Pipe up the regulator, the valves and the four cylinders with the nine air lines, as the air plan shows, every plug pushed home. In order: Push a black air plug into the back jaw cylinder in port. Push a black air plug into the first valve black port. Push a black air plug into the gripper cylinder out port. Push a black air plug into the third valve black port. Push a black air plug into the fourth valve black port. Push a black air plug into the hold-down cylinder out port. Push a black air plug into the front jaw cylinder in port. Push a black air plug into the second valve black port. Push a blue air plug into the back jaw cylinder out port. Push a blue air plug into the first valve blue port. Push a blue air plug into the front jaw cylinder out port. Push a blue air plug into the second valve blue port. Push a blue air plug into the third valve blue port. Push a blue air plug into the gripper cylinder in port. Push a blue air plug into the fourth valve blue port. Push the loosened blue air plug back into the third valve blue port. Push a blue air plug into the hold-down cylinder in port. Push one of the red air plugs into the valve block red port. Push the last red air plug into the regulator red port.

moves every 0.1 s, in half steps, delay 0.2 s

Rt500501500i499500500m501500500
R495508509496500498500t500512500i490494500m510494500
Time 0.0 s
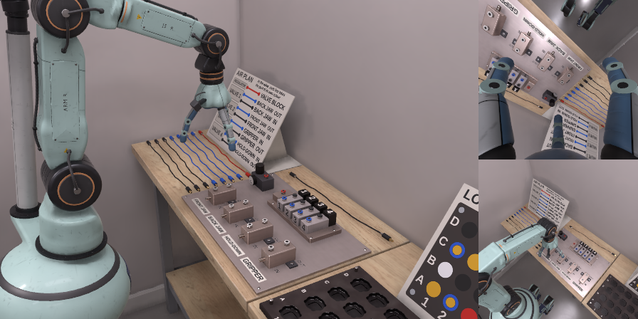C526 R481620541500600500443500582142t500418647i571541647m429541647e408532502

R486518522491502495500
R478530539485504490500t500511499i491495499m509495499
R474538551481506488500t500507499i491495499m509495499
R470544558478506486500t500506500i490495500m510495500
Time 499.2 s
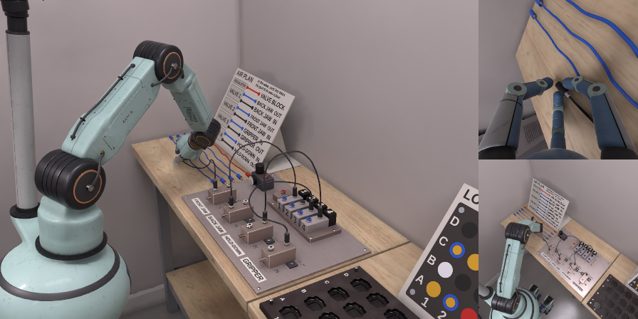C526 R445682642455564562536577447018t500482646i514509647m485508647e446574558

Ri503503501
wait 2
R500504500
hold
R500504500
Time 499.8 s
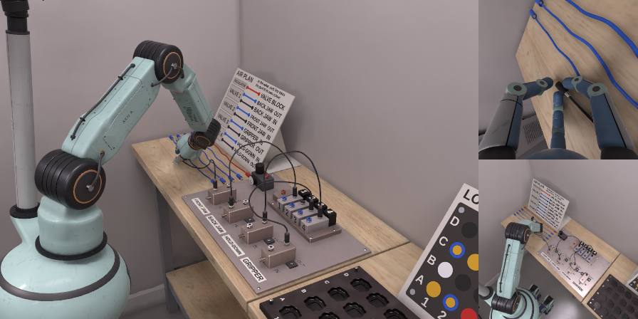C526 R445683642455564562536577447018t500482646i515508646m485508647e446574558

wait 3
Ri503505502
hold
Rm499501500
Rm500501500
hold
Ri503506502
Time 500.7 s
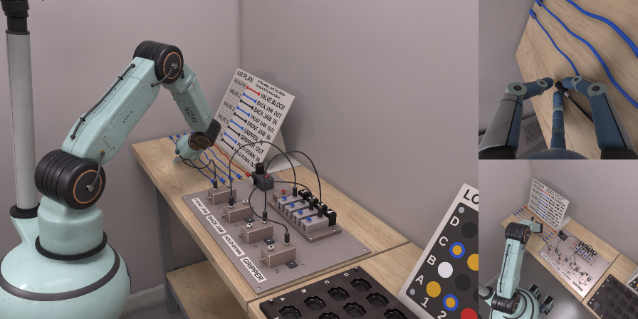C526 R445683642455564562536577447018t500482646i515508646m485508646e446574558

Ri493497500m507496500
hold
Rm507496500
Rm507497500
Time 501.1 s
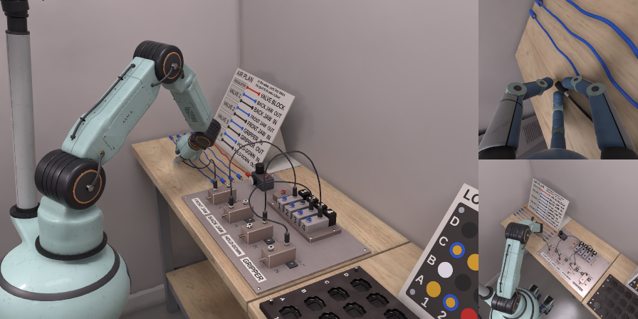C526 R445683642455564562536577447014t500482646i513505648m488506647e446574558

Ri495500499m508499500
Rm510500499
Rm514499496
Rm517499492
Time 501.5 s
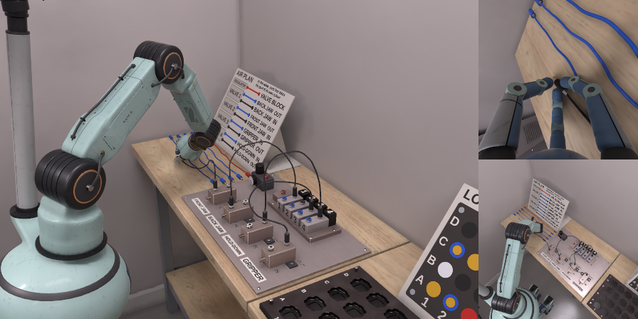C526 R445683642455564562535577447013t500482646i513505648m489504649e446574558

Rm515502493
hold
hold
hold
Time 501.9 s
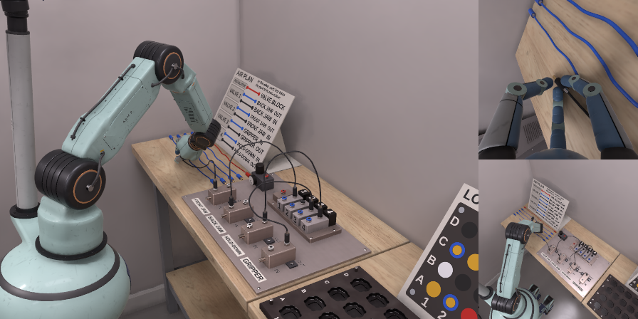C526 R445683642455564562535577447012t500482646i516505649m493504648e446574558

R500498502
R500494502
R500490500
R502486498
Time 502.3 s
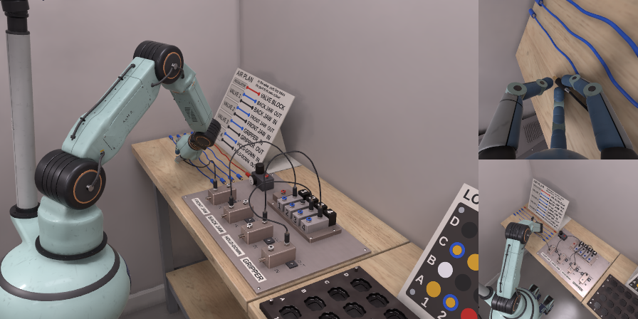C526 R445682642455564562535577447014t500482646i518506650m494506648e446574558

R504484498
R504484496
R504482496
R504482496
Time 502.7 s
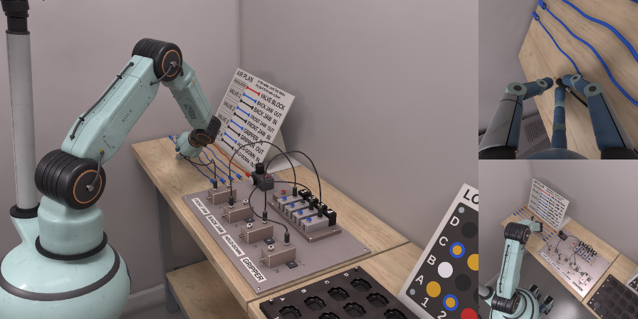C526 R445679642455564562535577447014t500482646i518506650m495506648e446571556

R502488496
hold
hold
hold
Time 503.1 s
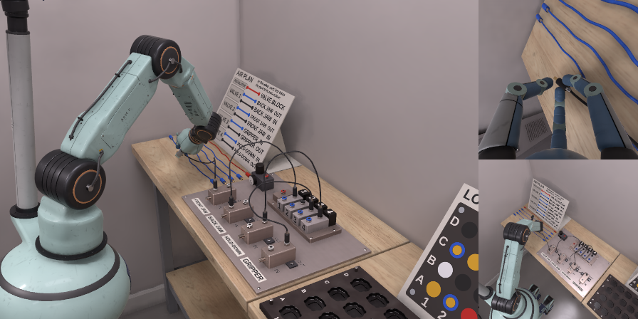C526 R446677641455564562535577447014t500482646i518506650m495506647e445570555

R494500499
R490502497500502500500
R487502495502504498500
R485502492502504498500
R483504492500506498500
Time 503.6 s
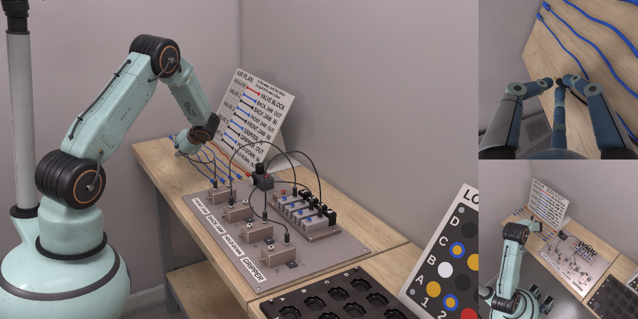C526 R444677641456564563535577447014t500482646i518506650m495506647e444569555

R483506494500506498500
R485510494500506500500
R489514495500504500500
R494518497
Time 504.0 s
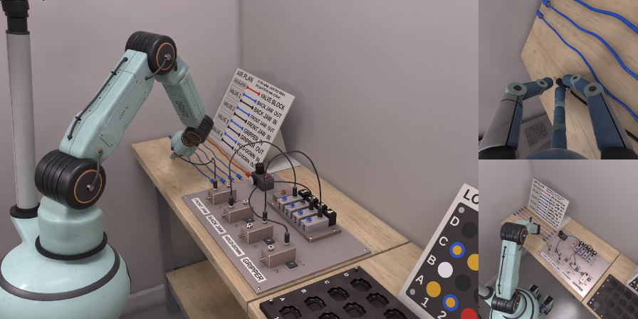C526 R440678639459564565533577446014t500482646i518506650m495506647e442567555

R496520496
R498516496
R498512498
hold
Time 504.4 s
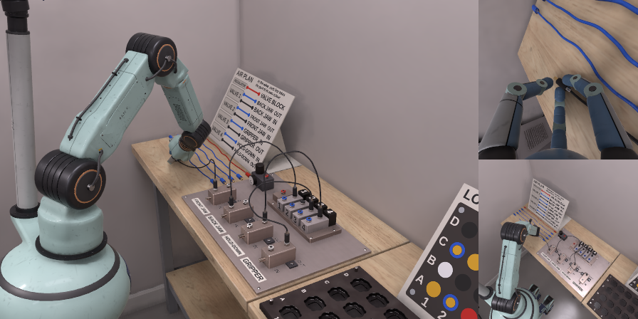C526 R439682638460564565533577445014t500482646i518506650m495507647e443569556

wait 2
R502500502i495500499m499499500
Ri500500501m501500500
R504498502t500498500i502501500m499501500
R506496503t500495500i504502499m498503499
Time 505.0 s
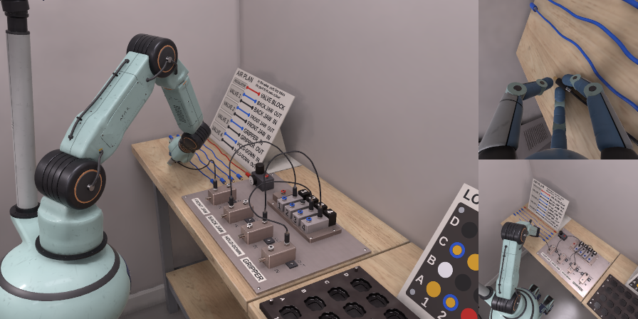C526 R439682638460564565533577445014t500482646i518506650m493506648e443569556

Rt500496500i504503499m497503499
Rt500501500
Ri501503499m492504500
Ri498502498m493502500
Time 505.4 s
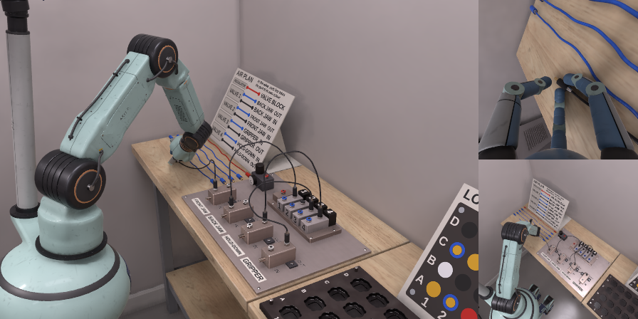C526 R440682639460564565533577445021t500478646i521508650m491508647e443569556

Ri496501498
Ri496500498m497500500
Rm499499500
hold
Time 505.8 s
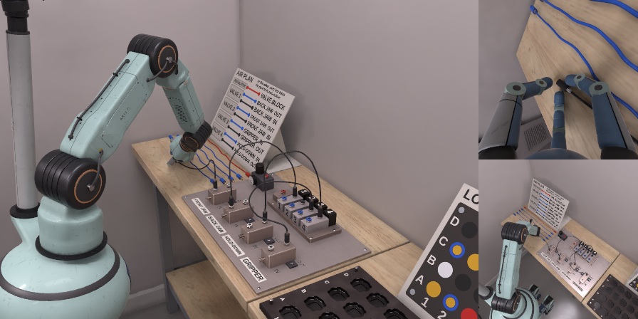C526 R440682639460564565533577445023t500481646i519510648m484510647e443569556

hold
hold
hold
R500500500500496500500t500493500i505503500m494503500
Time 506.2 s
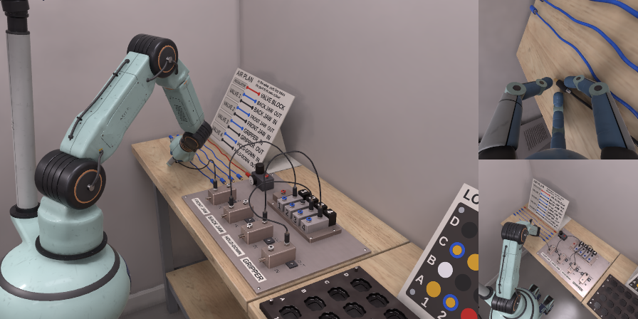C526 R440682639460564565533577445022t500481646i518509647m484510647e443569556

R502500502500492500500
R502500504502490500500
R500500504502486500500i502502500
R500500504500484500500
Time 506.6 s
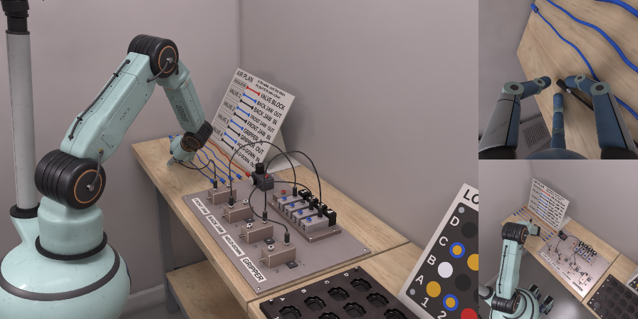C526 R440682639457564564536577447033t500475646i522512647m479512647e444570556

R502500502500486500500m499501500
R502500502500488500500
R502500500500492500500
hold
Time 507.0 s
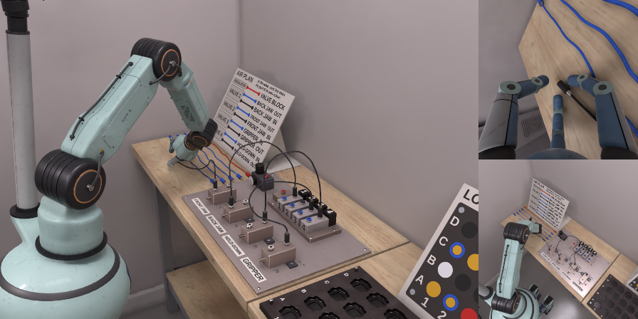C526 R441682639450564559542577452035t500474646i522513647m478512647e445573557

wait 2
Rt500504500i496498500m505498500
hold
Rt500504500i495497500m505498500
Rt500501500i499499499m501499499
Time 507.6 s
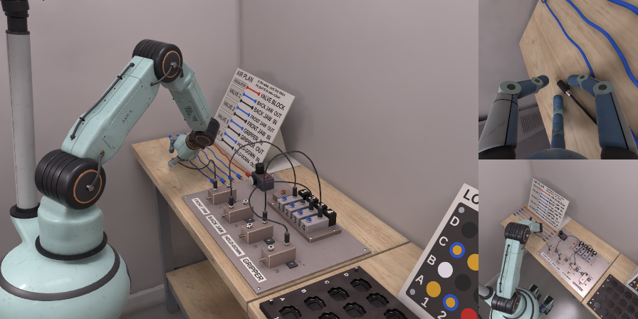C526 R441682639450564558542577452032t500476646i521512647m479512647e446573558

Rt500505498i493496497m506496497
Rt500502500i499499500m501499500
Rt500504499i494497498m506497498
Rt500507497i490494495m510494495
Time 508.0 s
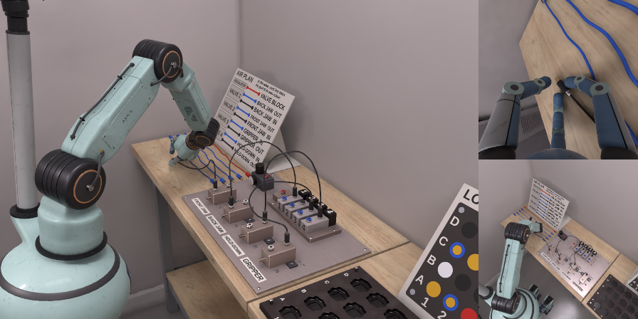C526 R441682639450564558542577452019t500481645i515509645m485509645e446573558

Rt500498501i501501501m499501501
Rt500498502
Ri507505504m493505504
Ri503502502m496502502
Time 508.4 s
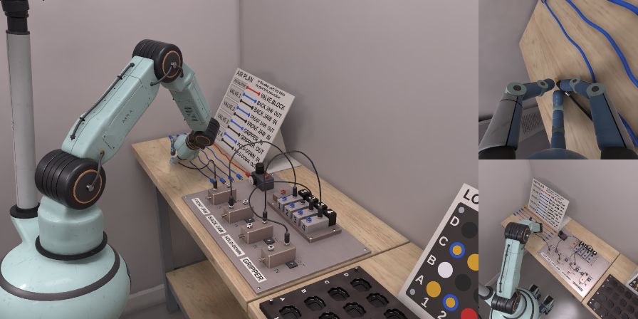C526 R441682639450564558542577452013t500483645i512506644m488506644e446573558

hold
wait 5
R500502502
R498504504
hold
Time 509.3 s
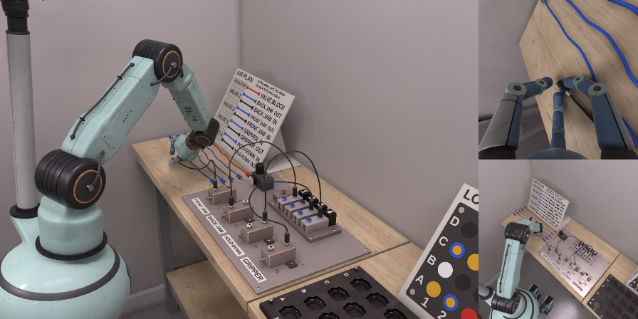C526 R441682639450564558542577452022t500481647i516510647m483510647e446573558

R500502502
R500502500
R500502500
Rm501501500
Ri500501500
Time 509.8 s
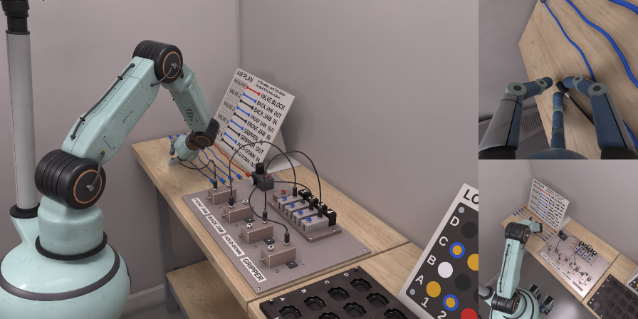C526 R441682640450564558542577452021t500481647i516509646m484509646e446574558

Ri500501499m501501499
Rm501502499
hold
Rm500502500
hold
Ri501501501m499502501
hold
Ri501502501
R500502500m499502501
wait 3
Ri493496501m507496501
hold
hold
Rm508496499
Rm510496498
Rm511497496
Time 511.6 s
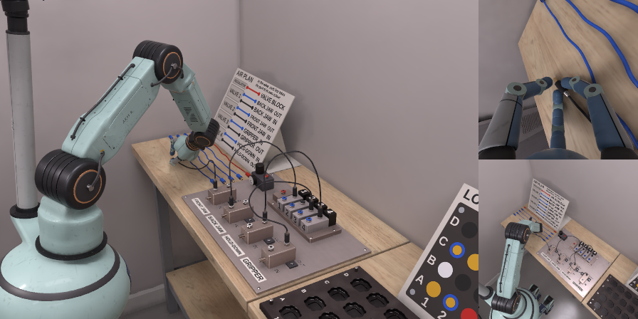C526 R441683640450564558542577452015t500481647i513506648m488506648e446574558

Rm510499495
Rm505504497
Rm501508499
hold
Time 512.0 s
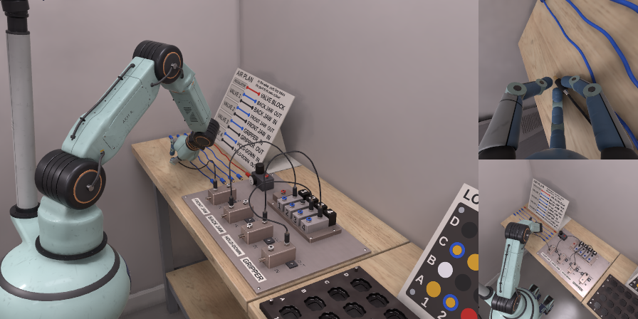C526 R440683640450564558542577452013t500481647i515506649m492503647e446574558

Rm499500499
Rm500497498
Rm501496498
R500498500m503496498
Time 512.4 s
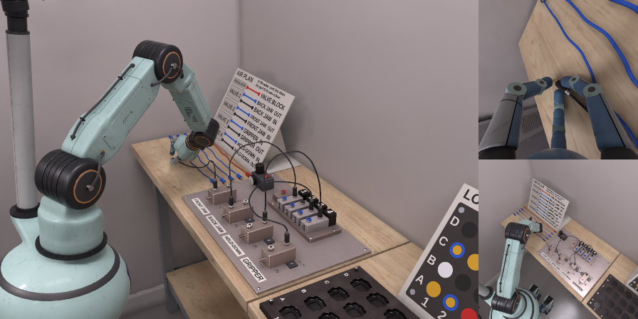C526 R441683640450564558542577452015t500481647i514505649m488507647e446574558

R500492500m506497498
R500488500m508499498
R500486498
R502484498
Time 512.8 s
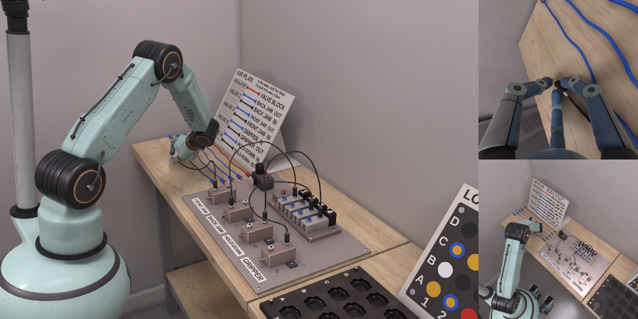C526 R441682640450564558542577452014t500481647i513506649m489503646e446573558

R506482495
R506482495
R506484495
hold
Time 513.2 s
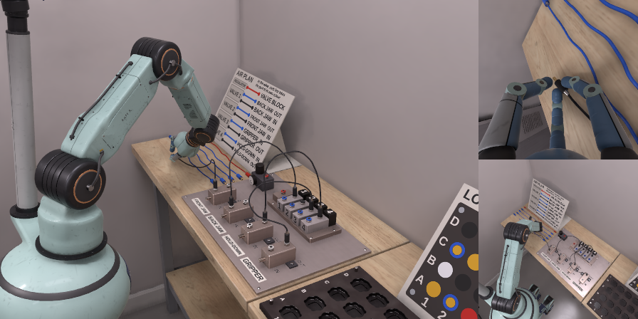C526 R441678639450564558542577452014t500481647i514506649m490503646e445570556

hold
R500500500
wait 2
R502488502500504498500
R506476501498512496500
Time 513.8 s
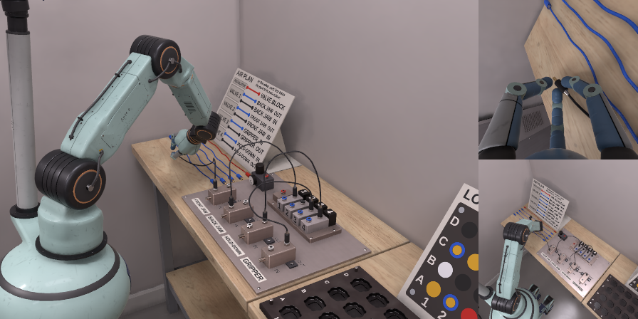C526 R442677639450564558542577452014t500481647i514506649m490503646e445570555

R508466497497518494500
R512460497497522494500
R516456496499524494500
R517456494499526492500
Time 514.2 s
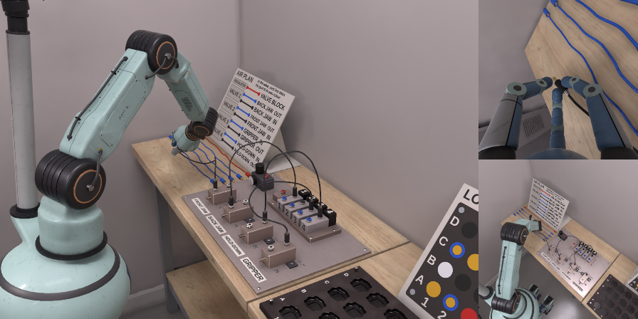C526 R444670639459566563539575446014t500481647i514506649m490503646e441563551

R517460494497524492500
R519460494497524494500
R521460492497526494500
R523462489497526494500
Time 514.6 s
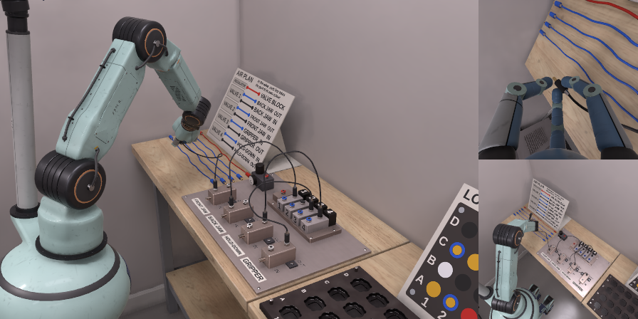C526 R448661638475569568531573439013t500481647i514506649m490503646e436554544

R525464487498526496500
R526464485500526496500
R528466485500526496500
R530468484498528496500
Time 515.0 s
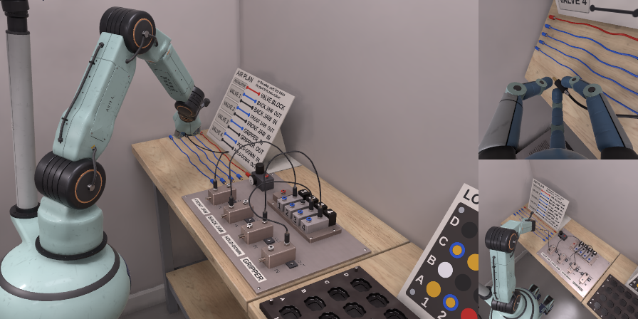C526 R453654635488570571522571433013t500481647i514506649m490503646e431548537

R532470482498528496500
R530470483500526496500
R530470481500528496500
R530470481500528498500
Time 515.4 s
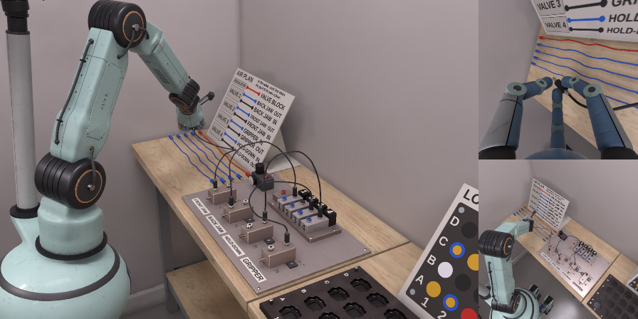C526 R461647632505571571510570429013t500481647i514506649m490503646e427543531

R530472481500528498500
R530474481498528498500
R530474479498528498500
R530476481500526500500
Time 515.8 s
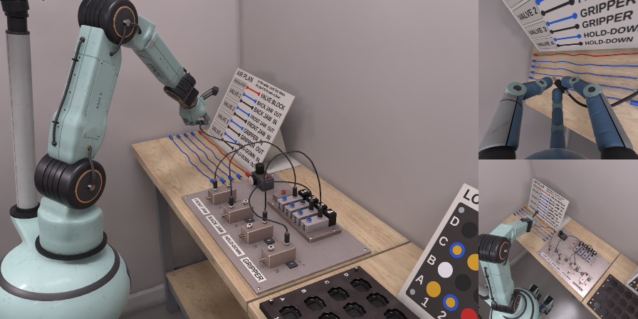C526 R468641628520570568496570429013t500481647i514506649m491503646e424540526

R532478482502528500500
R536478482500528500500
R534476482500528500500
R534476480500530500500
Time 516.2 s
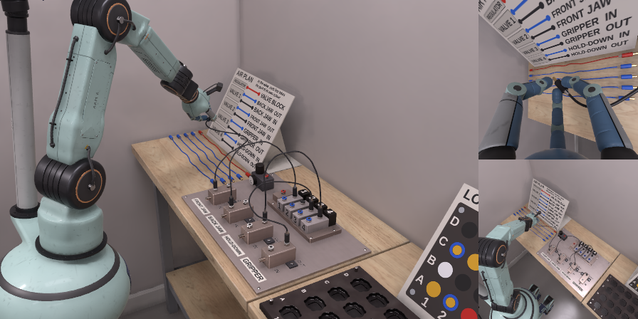C526 R476635623535570562481570432013t500481647i514506649m491503646e422538523

R536476480500530500500
R538478480500528502500
R538478480500528502500
R536480480500530502500
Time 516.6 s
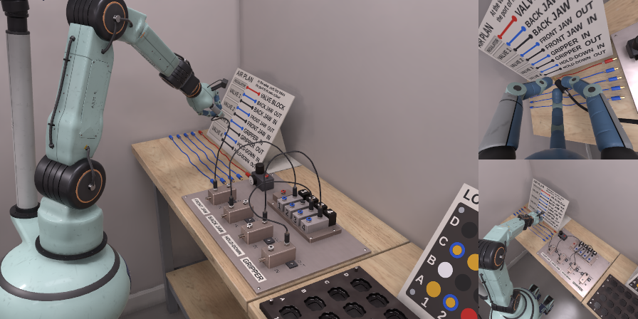C526 R483631619546570554467570437013t500481647i514506649m491503646e421538521

R536480478500530502500
R536482476500528502500
R535482474502530502500
R533484472502530504500
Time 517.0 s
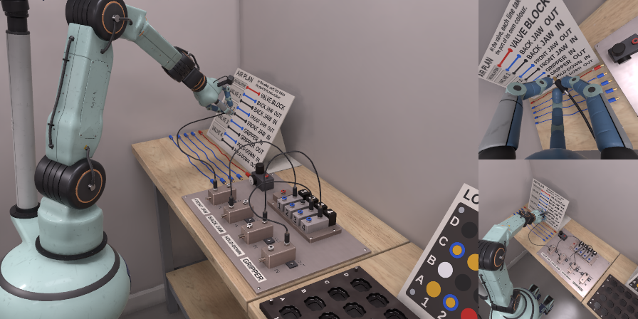C526 R491627614555571544453570446013t500481647i514506649m491503646e421537520

R531484472500530504500
R531486472500530504500
R529488471500530504500
R527488471500530504500
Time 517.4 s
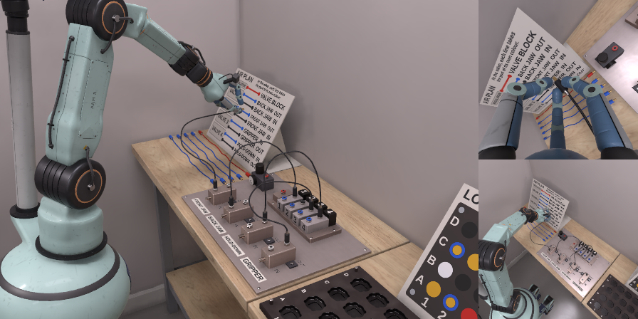C526 R499623607561572532440569459013t500481647i514506649m491503646e422538521

R527488471500532504500
R527488469501532506500
R529488469501532506500
R529488469501530506500
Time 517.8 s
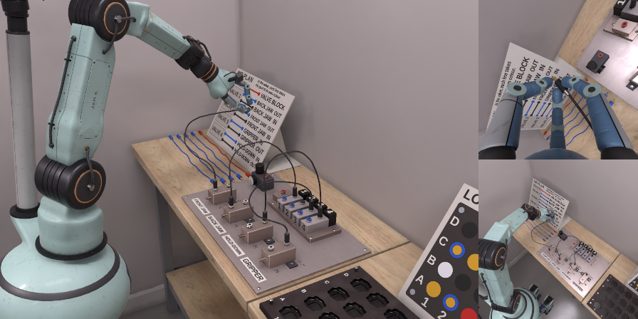C526 R505620600564575516429566476013t500481647i514506649m491503646e423538522

R529490469501530506500
R528490467501532506500
R528492465503534506500
R528492465503532506500
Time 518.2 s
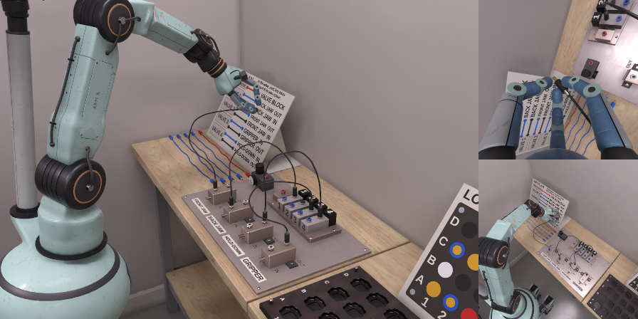C526 R511618593563577504423563492013t500481647i514506649m491503646e425540524

R528490465501532506500
R528492465501534506500
R530496464503534506500
R532496464503532508500
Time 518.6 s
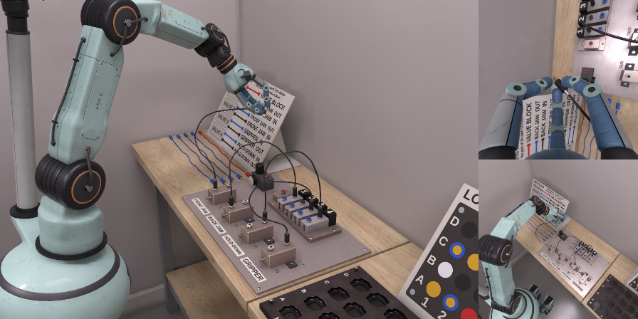C526 R518616584558581488421559515013t500481647i514506649m491503646e429542526

R530496462503532508500
R528494463503532506500
R523496469503526506500
R518498478500520504500
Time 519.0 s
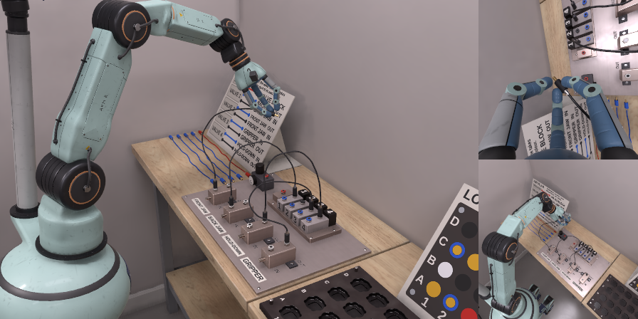C526 R523616577550584479423555533013t500481647i514506649m491503646e434545528

R514500482502516504500
R514500478505514506500
R517500470507518507500
R520500466509524509500
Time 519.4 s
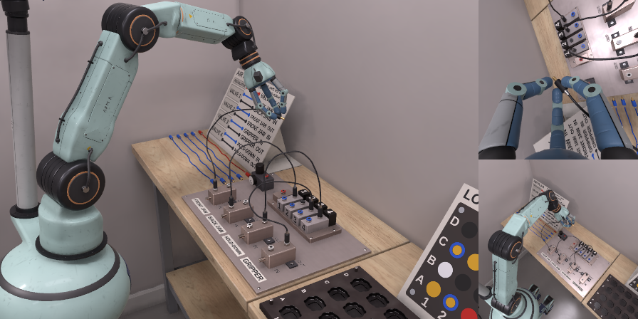C526 R527615571544586474427551545013t500481647i514506649m491503646e438546529

R520500464509526511500
R520502464509526511500
R518504466511526511500
R519506468511526511500
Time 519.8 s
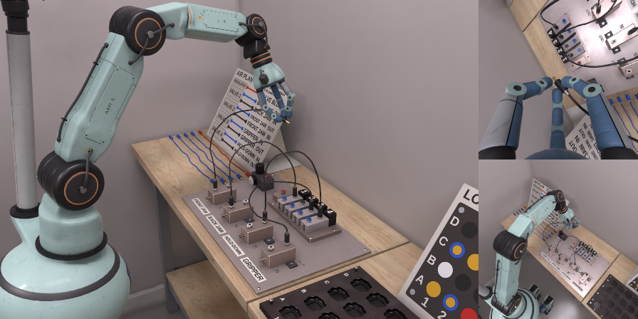C526 R531615564532591473433542561013t500481647i514506649m491503646e443549528

R517506470509526511500
R515508472509526511500
R513508474511526509500
R511508475511524509500
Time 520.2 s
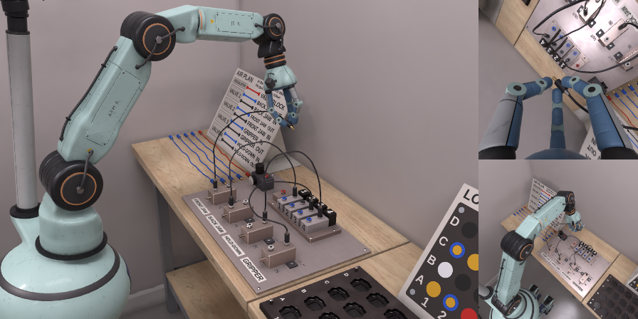C526 R534617556518595475445530578013t500481647i514506649m491503646e449552526

R508504483507514505500
R504502496502504502500
hold
hold
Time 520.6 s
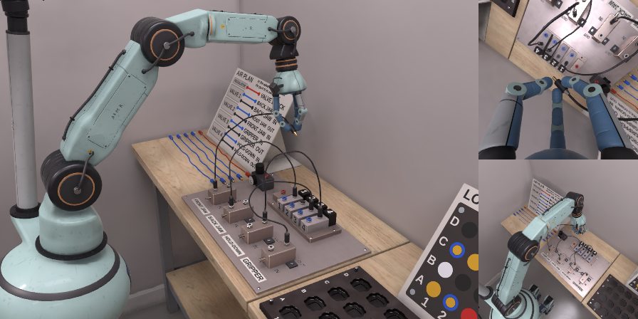C526 R536618553512597479453524585013t500481647i514506649m491503646e452554525

hold
R501504494504506502500
R503508488508514501500
R506514481510520503500
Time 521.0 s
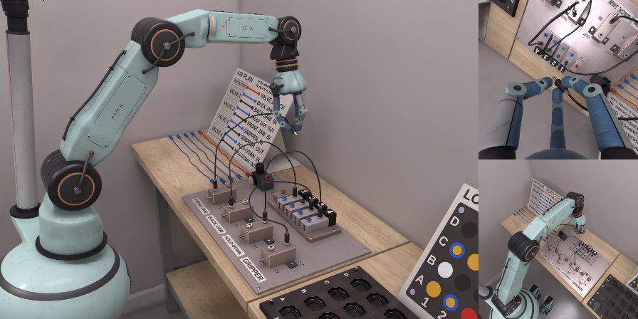C526 R536618553511597479453524585013t500481647i514506649m491503646e452554525

R509518477513524505500
R511522477515524506500
R510524479515526504500
R508524481515526504500
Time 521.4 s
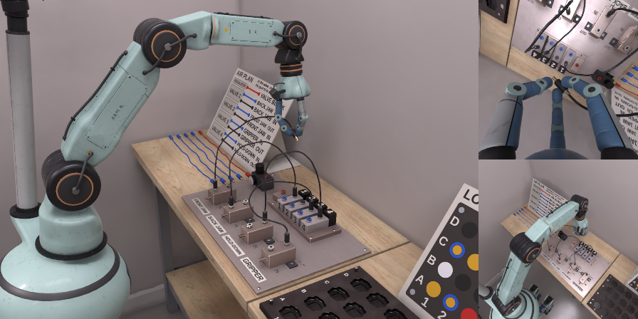C526 R537622549506599486467515593013t500481647i514506649m491503646e455554522

R506524483517526504500
R504524485517524504500
R502524486516524502500
R501524488518524500500
